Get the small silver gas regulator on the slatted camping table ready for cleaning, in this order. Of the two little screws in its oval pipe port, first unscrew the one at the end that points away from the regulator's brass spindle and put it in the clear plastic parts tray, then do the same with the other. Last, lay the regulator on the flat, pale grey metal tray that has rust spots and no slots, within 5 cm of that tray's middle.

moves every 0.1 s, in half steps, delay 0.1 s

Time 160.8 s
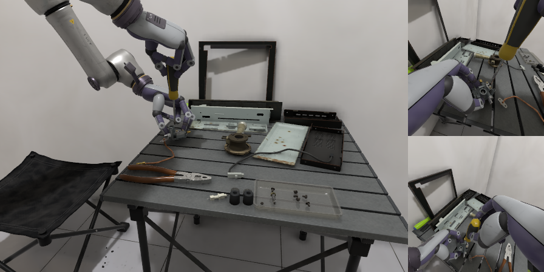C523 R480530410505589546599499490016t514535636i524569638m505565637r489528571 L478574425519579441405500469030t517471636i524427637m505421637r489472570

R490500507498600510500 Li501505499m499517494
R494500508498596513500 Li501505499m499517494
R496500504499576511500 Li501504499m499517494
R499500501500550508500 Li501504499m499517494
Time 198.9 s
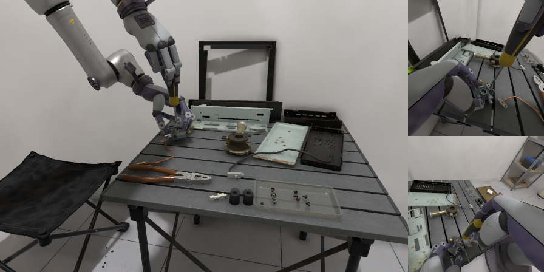C523 R478534410518596520551508414014t514535636i524569638m505564638r489528571 L478574425519579442405500469031t517471636i524427637m505421637r489472570

R499500501 Lt497479494i501505499m499517494
R499506501t504522492m500495497 Li501505499m499517494
R500510500 Li501505499m499517494
Li501505499m499517494
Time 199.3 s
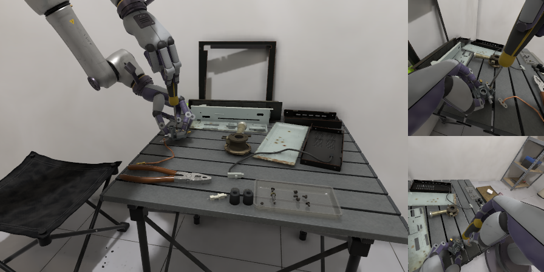C523 R478534410518596520551508414014t514535636i524569638m506564638r489528571 L478574425519579441405500469031t517471636i524427637m506421637r489472570

Li501505499m499517494
Rt505525491i499480493m500493498 Lt496480494i501505499m499517494
Rm500493497 Li501504499m499516494
R500504500t505526490 Li501504499m499516494
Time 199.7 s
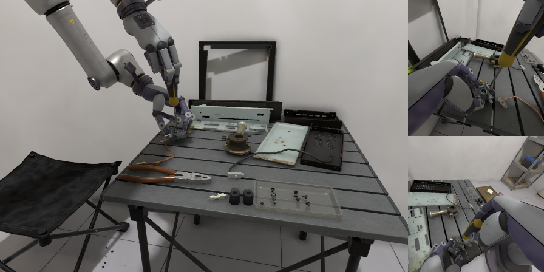C523 R478534410518596520551508414014t514535636i524569638m506564637r489528571 L478574425519579442405500469031t517471636i524427637m505421637r489472570

R500500500t504525491m500494497 Li501504499m499516494
R499494499 Li501504499m499516494
Li501504499m499516494
R499498499t504523492i499481493m500495498 Li501504499m499517494
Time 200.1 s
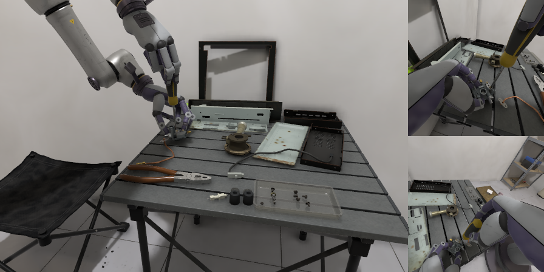C523 R478534410518596520551508414014t514535636i524569638m506564637r489528571 L478574425519579442405500469031t517471636i524427637m506421637r489472570

R500502497 Li501505499m499517494
Rt504522492 Li501505499m499517494
Lt496479494i501505499m499517494
Rt504522493 Li501505499m499517494
Li501505499m499517494
Li501505499m499517494
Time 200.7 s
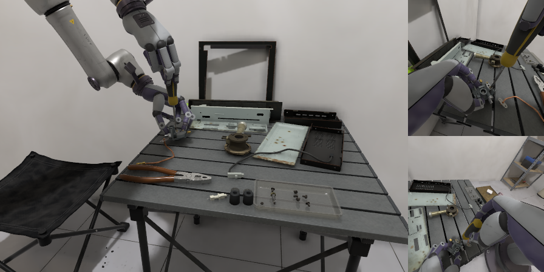C523 R478534409518596520551508414015t514535636i524569638m506564638r489528571 L478574425519579441405500469031t517471636i524427637m505421637r489472570

Li501505499m499517494
R501500501 Lt496480494i501504499m499517494
R503502503t504521493i499482493m500496498 Li501504499m499517494
R501506501t504520493 Li501504499m499517494
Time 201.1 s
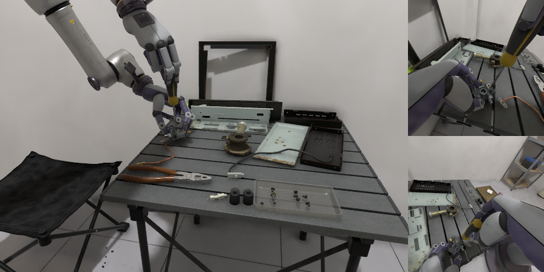C523 R478534409518596520551508414015t514535636i524569638m505564638r489528571 L478574425519579441405500469031t517471636i524427637m506421637r489472570

R500508500i499483494 Li501505499m499517494
Rt504522492i499482493 Li501505499m499517494
Rt505524491i499481493m500495498 Lt496479494i501505499m499517494
Rt505526491i499480493m500494498 Li501505499m499517494
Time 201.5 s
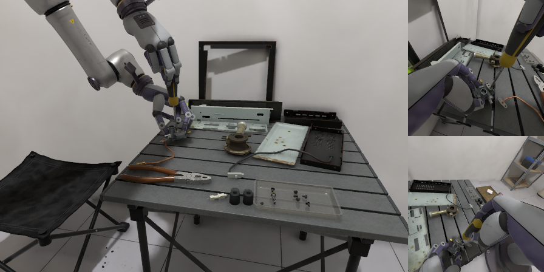C523 R478534409518596520551508414014t514535636i524569638m505564637r489528571 L478574425519579442405500469031t517471636i524427637m505421637r489472570

Rt505527490i499480492m500493497 Lt496480494i501504499m499517494
R500506500500494500500 Li501504499m499517494
R503506500499476499500t505526490m500494497 Li501504499m499517494
R503506500499454496500t505525491i499480493 Li501504499m499517494
R504506499499430493500 Li501504499m499517494
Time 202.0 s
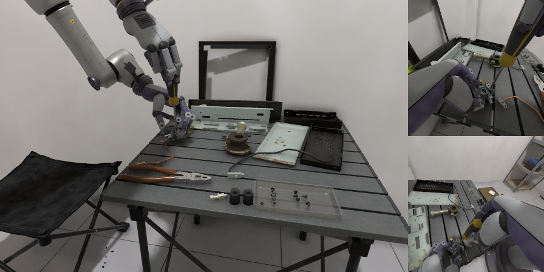C523 R478534409517596521557508418014t514535636i524568638m505563637r489528571 L478574425519579442405500469031t517471636i524427637m506421637r489472570

R506506497499412490500 Li501504499m499517494
R504506499498404489500 Li501504499m499517494
R501504501496400487500t504525491m500496498 Li501505499m499517494
R501504504495398488500 Li501505499m499517494
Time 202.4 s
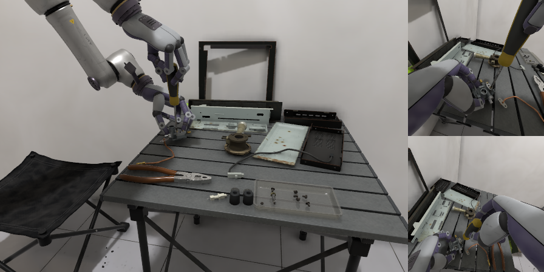C523 R480534410509595528594502466014t515535636i524569638m506563637r489528571 L478574425519579442405500469031t517471636i524427637m506421637r489472570

R504504504496398490500t503524492i499480493m500496499 Li501505499m499517494
R503506503498398489500 Li501504499m499517494
R500506503498400489500 Li501504499m499517494
R500504503496406490500t503522492 Li501504499m499517494
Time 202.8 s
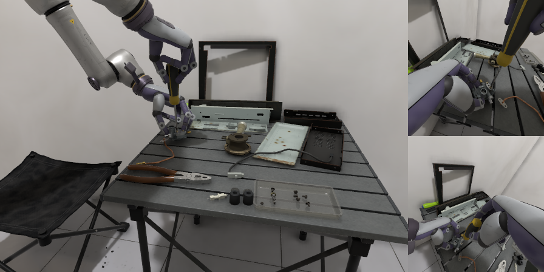C523 R480534411495596528591493541014t514536636i524569639m506563637r489528571 L478574425519579442405500469031t517471636i524427637m505421637r489472570

R501504501498410491500t503521493i499481493m500497499 Li501504499m499517494
R499506499500418492500 Li501504499m499517494
R499506501499424493500t503520493 Li501505499m499517494
R499506501499430493500t502520493 Li501505499m499517494
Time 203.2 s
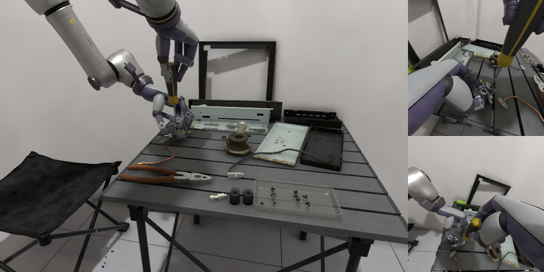C523 R480534411487597519545489588014t515536636i524569639m505563637r489528571 L478574425519579442405500469031t517471636i524427637m505421637r489472570

R499506501499438493500 Li501505499m499517494
R499506501499444496500 Li501505499m499517494
R499506499500452497500 Li501504499m499517494
R499506499500458497500 Li501504499m499517494
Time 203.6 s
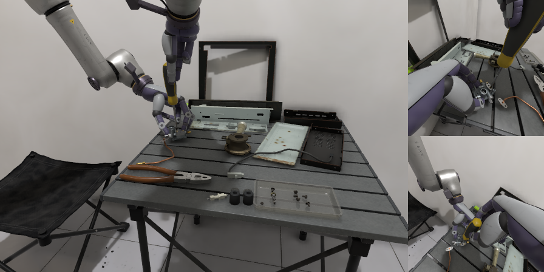C523 R479534412485598511498489599014t515536636i524569639m506563637r489528571 L478574425519579442405500469031t517471636i524427637m506421637r489472570

R499506501500460497500 Li501504499m499517494
R500506500500460497500 Li501504499m499517494
R497506500500464497500 Li501505499m499517494
R497504500500466497500 Li501505499m499517494
